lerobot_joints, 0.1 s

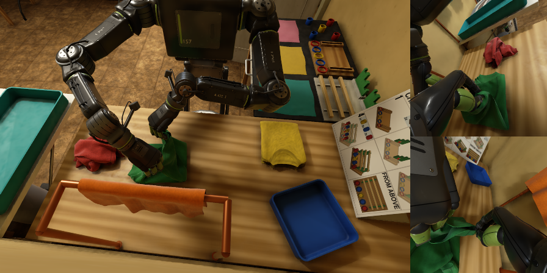R joints 82 35 -82 77 102 -59 -34, 567 -103 165, 0 0 -100, 35 94 0, 0, tips 14 51 120, 20 56 126, 4 53 125, -13 49 122, -28 51 109. L joints 70 13 -75 104 55 -72 30, 428 -105 163, 0 0 -100, -56 83 0, 0, tips 15 -45 122, 16 -58 126, 4 -55 125, -12 -49 122, -28 -52 109. Torso joints 437. Base. Camera 830 92 812, -51 -5 -86, -10 100 0
{"right_j1.pos": 81.6, "right_j2.pos": 35.0, "right_j3.pos": -82.3, "right_j4.pos": 76.9, "right_j5.pos": 102.1, "right_j6.pos": -59.0, "right_j7.pos": -33.6, "right_grip.pos": 0, "right_thumb_x.pos": 13.6, "right_thumb_y.pos": 51.0, "right_thumb_z.pos": 120.3, "right_index_x.pos": 20.2, "right_index_y.pos": 56.0, "right_index_z.pos": 125.7, "right_middle_x.pos": 4.2, "right_middle_y.pos": 52.9, "right_middle_z.pos": 124.7, "right_ring_x.pos": -12.5, "right_ring_y.pos": 49.3, "right_ring_z.pos": 121.9, "right_little_x.pos": -28.0, "right_little_y.pos": 51.0, "right_little_z.pos": 109.3, "left_j1.pos": 70.3, "left_j2.pos": 13.4, "left_j3.pos": -75.0, "left_j4.pos": 103.5, "left_j5.pos": 54.9, "left_j6.pos": -71.6, "left_j7.pos": 30.2, "left_grip.pos": 0, "left_thumb_x.pos": 14.8, "left_thumb_y.pos": -44.9, "left_thumb_z.pos": 122.0, "left_index_x.pos": 16.0, "left_index_y.pos": -58.5, "left_index_z.pos": 126.3, "left_middle_x.pos": 4.1, "left_middle_y.pos": -55.5, "left_middle_z.pos": 124.7, "left_ring_x.pos": -12.4, "left_ring_y.pos": -49.4, "left_ring_z.pos": 121.6, "left_little_x.pos": -27.9, "left_little_y.pos": -51.9, "left_little_z.pos": 109.3, "t1.pos": 437.5, "forward.pos": 0.0, "left.pos": 0.0, "turn_left.pos": 0.0}

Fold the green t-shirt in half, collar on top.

{"right_j1.pos": 79.4, "right_j2.pos": 37.4, "right_j3.pos": -81.3, "right_j4.pos": 75.7, "right_j5.pos": 103.0, "right_j6.pos": -59.3, "right_j7.pos": -37.9, "right_grip.pos": 0, "right_thumb_x.pos": 18.7, "right_thumb_y.pos": 68.6, "right_thumb_z.pos": 111.0, "right_index_x.pos": 19.6, "right_index_y.pos": 38.9, "right_index_z.pos": 118.5, "right_middle_x.pos": 4.8, "right_middle_y.pos": 45.8, "right_middle_z.pos": 121.3, "right_ring_x.pos": -12.5, "right_ring_y.pos": 49.2, "right_ring_z.pos": 121.9, "right_little_x.pos": -27.9, "right_little_y.pos": 51.0, "right_little_z.pos": 109.3, "left_j1.pos": 69.0, "left_j2.pos": 8.8, "left_j3.pos": -76.6, "left_j4.pos": 99.0, "left_j5.pos": 51.6, "left_j6.pos": -70.2, "left_j7.pos": 31.3, "left_grip.pos": 0, "left_thumb_x.pos": 19.1, "left_thumb_y.pos": -67.9, "left_thumb_z.pos": 110.4, "left_index_x.pos": 19.2, "left_index_y.pos": -36.8, "left_index_z.pos": 117.5, "left_middle_x.pos": 4.7, "left_middle_y.pos": -47.4, "left_middle_z.pos": 120.7, "left_ring_x.pos": -12.4, "left_ring_y.pos": -49.4, "left_ring_z.pos": 121.6, "left_little_x.pos": -27.8, "left_little_y.pos": -51.8, "left_little_z.pos": 109.4, "t1.pos": 437.5, "forward.pos": 0.1, "left.pos": 0.0, "turn_left.pos": 0.0}
